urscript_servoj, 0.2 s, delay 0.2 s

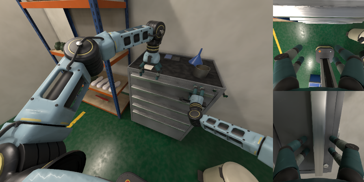R joints 77 30 -108 83 153 61 -60, 709 -141 97, 100 0 3, -3 0 100, 56, tips 19 -37 132, 19 35 131, -19 35 131, -19 -33 131. L joints 114 18 -108 52 -66 97 -57, 590 155 218, 0 0 -100, 0 -100 0, 81, tips 19 49 131, 19 -49 131, -19 -49 131, -19 48 131. Torso joints 623. Camera 131 34 510, 67 31 -67, 41 -91 0
servoj([1.3353, 0.5295, -1.8786, 1.4415, 2.6624, 1.0664, -1.0385]) # right
rq_move(127) # right
set_thumb([0.019, -0.037, 0.132]) # right
set_index([0.019, 0.035, 0.131]) # right
set_middle([-0.019, 0.035, 0.131]) # right
set_ring([-0.019, -0.033, 0.131]) # right
servoj([1.9959, 0.3108, -1.8825, 0.9154, -1.1475, 1.6846, -1.0028]) # left
rq_move(69) # left
set_thumb([0.019, 0.049, 0.131]) # left
set_index([0.019, -0.049, 0.131]) # left
set_middle([-0.019, -0.049, 0.131]) # left
set_ring([-0.019, 0.048, 0.131]) # left
set_torso([0.623])

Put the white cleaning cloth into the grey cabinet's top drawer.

servoj([1.3290, 0.5148, -1.8751, 1.4101, 2.6526, 1.0536, -1.0240]) # right
rq_move(118) # right
set_thumb([0.018, -0.038, 0.131]) # right
set_index([0.019, 0.038, 0.131]) # right
set_middle([-0.019, 0.037, 0.131]) # right
set_ring([-0.019, -0.037, 0.131]) # right
servoj([1.9924, 0.3057, -1.8829, 0.9044, -1.1475, 1.6860, -1.0082]) # left
set_index([0.019, -0.048, 0.132]) # left
set_ring([-0.019, 0.049, 0.132]) # left
